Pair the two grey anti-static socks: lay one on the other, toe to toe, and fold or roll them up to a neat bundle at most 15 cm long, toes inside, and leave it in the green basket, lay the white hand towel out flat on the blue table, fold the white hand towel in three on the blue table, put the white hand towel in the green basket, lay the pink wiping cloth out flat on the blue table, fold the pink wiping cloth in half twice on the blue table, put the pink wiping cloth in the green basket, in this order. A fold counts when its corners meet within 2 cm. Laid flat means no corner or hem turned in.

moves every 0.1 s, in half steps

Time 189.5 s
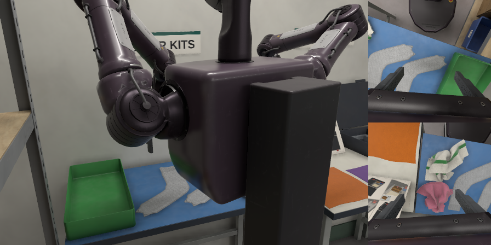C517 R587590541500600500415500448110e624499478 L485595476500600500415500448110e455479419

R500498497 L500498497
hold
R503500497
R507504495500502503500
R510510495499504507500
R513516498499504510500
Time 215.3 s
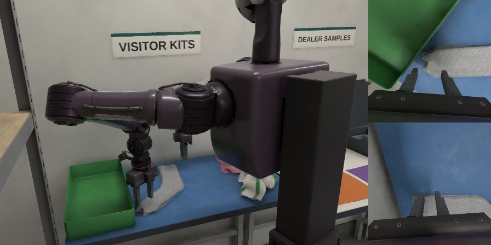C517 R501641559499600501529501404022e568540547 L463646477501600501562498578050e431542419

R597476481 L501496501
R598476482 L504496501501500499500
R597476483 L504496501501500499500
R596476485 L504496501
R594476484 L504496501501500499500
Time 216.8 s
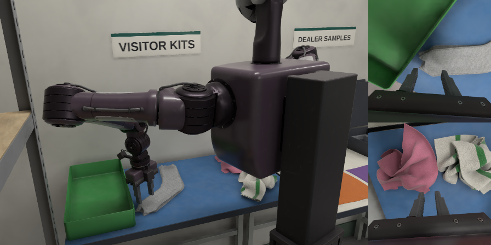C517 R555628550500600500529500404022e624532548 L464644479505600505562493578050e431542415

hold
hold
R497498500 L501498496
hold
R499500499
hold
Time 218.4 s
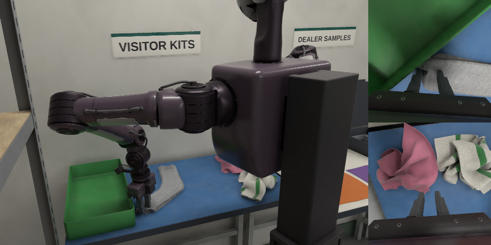C517 R555628550500600500529500404022e623531548 L462657480503600507545492589031e431547419

L504508504503500497494
L504508504504500496500
L503506503506500497494
L504508504507500498500
L504506504506500497493
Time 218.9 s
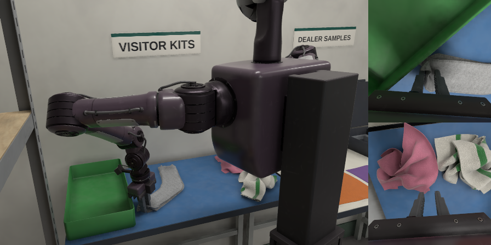C517 R554628550500600500529500404022e623531548 L463657482506599512545487588014e431547417

L506506505506500497500
L504506504504500498496
L504506504
L504506501500500500497
L506506503
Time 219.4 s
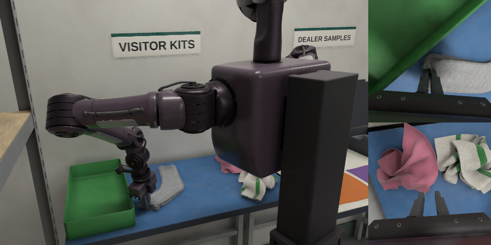C517 R554628550500600500529500404022e623531548 L464657483507599515544484588004e431548416

L506506503
hold
hold
L503506497499502499490
hold
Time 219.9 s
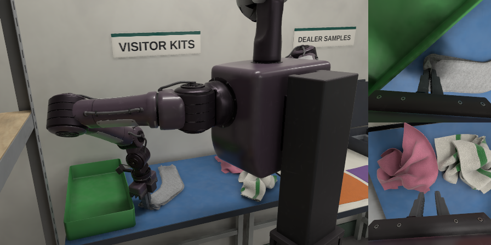C517 R554628550500600500529500404022e623531548 L464657484507599514545484588004e431548417

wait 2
L503502497
L503496497
L501490499
L501484499
L500486497
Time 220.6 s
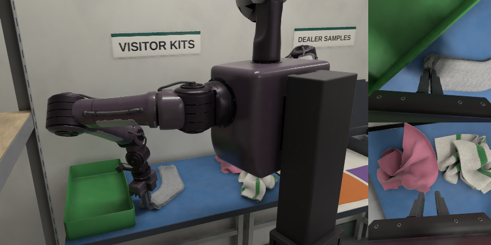C517 R554628550500600500529500404022e623531548 L464655484508599514545484588004e431547417

hold
hold
hold
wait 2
L500494508493492505500
L499486518485484508500
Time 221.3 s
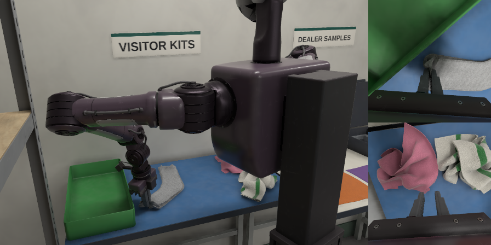C517 R554628550500600500529500404022e623531548 L464654485506599512543486589004e431547419

L498474531478478509500
L500462541476476508500
L506444549482476508500e522470585
L514428556487478505500e524462574
L515422560492478503500e530448568
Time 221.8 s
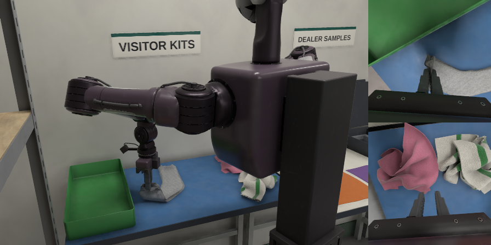C517 R554628550500600500529500404022e623532548 L465641497499600495523505597004e436540440

L518422563494478500500e538438568
L517428567494478500500e547444570
L517440570493478502500e555450573
L517464567493478502500e555472570
L517492564494478500500e552502567
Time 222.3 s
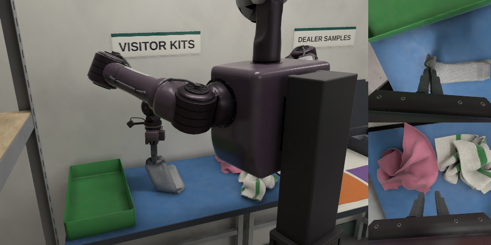C517 R555628550500600500529500404022e623532548 L470624516499599489502511599004e449526459

L515524560496480499500
L514546559496482499500
L514556556497482500500
L513554550497482500500
L510544542497486500500
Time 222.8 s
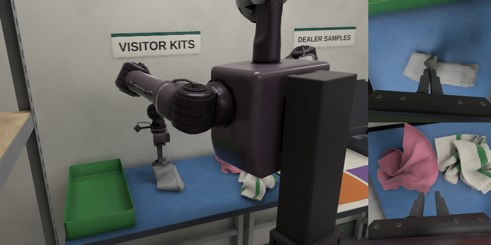C517 R554628550500600500529500404022e623532548 L474636533503599483484517597004e464538476

L505532530499490501500
L503516514500494500500
hold
hold
hold
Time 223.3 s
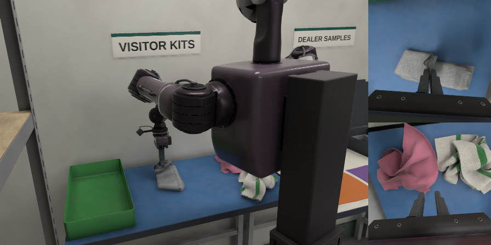C517 R555628550500600500529500404022e623532548 L475640538504598483480518596004e470543480

hold
hold
L500500494
L498500493
hold
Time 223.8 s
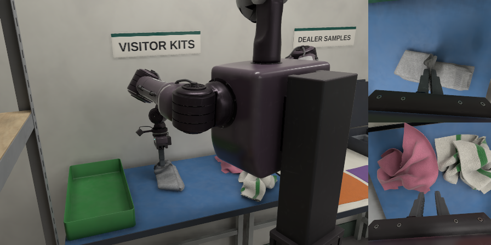C517 R555628550500600500529500404022e623532548 L475641538504598483479518596004e470543480

hold
hold
L514502497497492500500
L527506498497486500500
L531514499497484500500
